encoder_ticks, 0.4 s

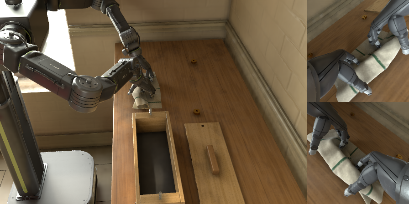R joints 71 36 -93 101 58 -56 65, 504 -50 26, -27 20 -94, 95 23 -22, 64, tips 13 -9 104, 18 47 105, 4 88 105, -10 88 102, -24 86 87. L joints 80 36 -104 100 61 -49 68, 508 53 26, -27 -19 -94, -95 24 22, 70, tips 13 10 103, 18 -57 107, 4 -87 106, -10 -91 102, -24 -88 86. Torso joints 738. Base. Camera 474 -1210 893, 6 78 -62, 100 -8 0
2861,2463,993,3196,2707,1416,2787,64,13,-9,104,18,47,105,4,88,105,-10,88,102,-24,86,87,2958,2453,869,3188,2746,1494,2818,70,13,10,103,18,-57,107,4,-87,106,-10,-91,102,-24,-88,86,738,0,0,2048

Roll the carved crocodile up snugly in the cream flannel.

2867,2467,1001,3213,2696,1409,2804,72,13,-3,104,17,81,105,4,81,105,-10,81,102,-24,83,89,2957,2452,868,3185,2752,1494,2815,70,13,10,103,18,-53,106,4,-90,106,-10,-91,102,-24,-88,86,738,0,0,2048
